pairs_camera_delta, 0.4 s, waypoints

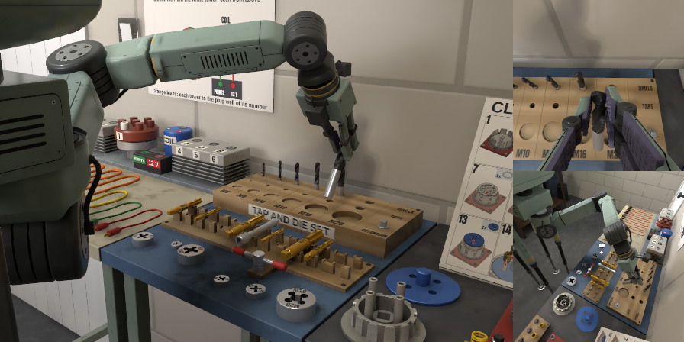R 163 -49 1000, 35 63 69, 79 19 -58, 16. Base. Camera 416, 1 -95 -30

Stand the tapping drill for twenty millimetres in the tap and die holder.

position x=+55 y=-13 z=+20 rotation rx=+15.9 ry=+4.0 rz=-11.7 grip=-16 | base forward=+0 left=+0 turn_left=+0.0
